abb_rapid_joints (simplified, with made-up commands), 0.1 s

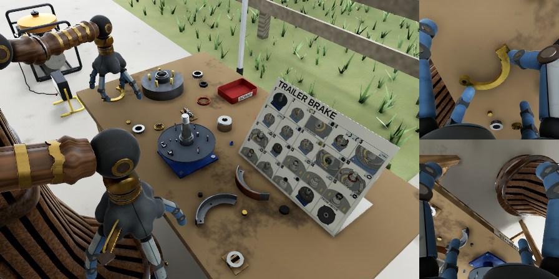R joints -16 -59 26 129 23 -74 -95, 118 -406 158, 0 0 -100, 1 100 0, 195, tips 0 -110 179, 109 0 179, 0 109 179, -109 0 179. L joints 32 -15 -6 100 -2 -85 -172, 383 375 52, 0 0 -100, 82 57 0, 90, tips 0 54 178, 116 0 177, 0 -55 178, -116 0 177. Torso joints 675. Base. Camera 22 -794 797, 45 60 -66, 81 -59 0
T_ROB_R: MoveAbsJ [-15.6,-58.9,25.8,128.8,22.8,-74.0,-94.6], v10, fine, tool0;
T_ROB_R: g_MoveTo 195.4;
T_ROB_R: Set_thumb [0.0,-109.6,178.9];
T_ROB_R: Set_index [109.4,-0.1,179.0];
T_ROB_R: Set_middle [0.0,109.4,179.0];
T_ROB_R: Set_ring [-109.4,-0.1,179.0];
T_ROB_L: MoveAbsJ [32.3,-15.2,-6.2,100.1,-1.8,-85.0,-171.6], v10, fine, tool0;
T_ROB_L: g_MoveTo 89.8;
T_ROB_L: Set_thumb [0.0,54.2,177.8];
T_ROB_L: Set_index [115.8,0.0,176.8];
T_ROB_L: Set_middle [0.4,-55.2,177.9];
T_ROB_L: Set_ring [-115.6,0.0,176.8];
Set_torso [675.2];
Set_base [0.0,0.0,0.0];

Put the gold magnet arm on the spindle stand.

T_ROB_L: MoveAbsJ [32.2,-15.5,-6.2,101.5,-1.8,-86.0,-171.5], v60, fine, tool0;
T_ROB_L: g_MoveTo 75.3;
T_ROB_L: Set_thumb [0.0,32.9,170.9];
T_ROB_L: Set_index [116.5,0.0,176.7];
T_ROB_L: Set_middle [0.0,-22.2,165.8];
T_ROB_L: Set_ring [-115.2,0.0,176.5];
Set_base [0.0,-0.1,0.0];
